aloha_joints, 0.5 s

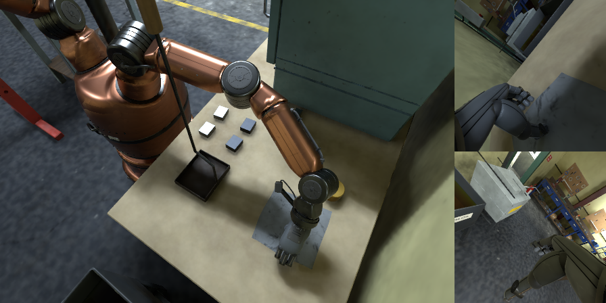R joints -26 41 1 79 -50 44 52, 594 20 298, 0 0 -100, 100 0 0, 81, tips 13 -10 103, 18 89 104, 3 90 105, -11 90 102. L joints -75 -73 -107 45 -39 56 -73, 201 757 12, 0 0 -100, -100 -8 0, 47, tips 12 -9 104, 18 -69 105, 3 -69 105, -10 -70 102. Torso joints 18. Camera 381 750 717, -42 -35 -84, -55 83 -7
[-1.312, -1.271, -1.873, 0.791, -0.674, 0.974, -1.268, 0.59, 0.012, -0.009, 0.104, 0.018, -0.069, 0.105, 0.003, -0.069, 0.105, -0.010, -0.070, 0.102, -0.455, 0.707, 0.020, 1.378, -0.871, 0.760, 0.913, 1.00, 0.013, -0.010, 0.103, 0.018, 0.089, 0.104, 0.003, 0.090, 0.105, -0.011, 0.090, 0.102, 0.018]

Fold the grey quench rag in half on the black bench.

[-1.318, -1.278, -1.873, 0.779, -0.675, 0.976, -1.274, 0.41, 0.014, -0.021, 0.103, 0.018, -0.063, 0.105, 0.003, -0.066, 0.105, -0.010, -0.064, 0.102, -0.456, 0.708, 0.020, 1.376, -0.871, 0.761, 0.913, 1.00, 0.013, -0.010, 0.103, 0.018, 0.089, 0.104, 0.003, 0.090, 0.105, -0.011, 0.090, 0.102, 0.018]
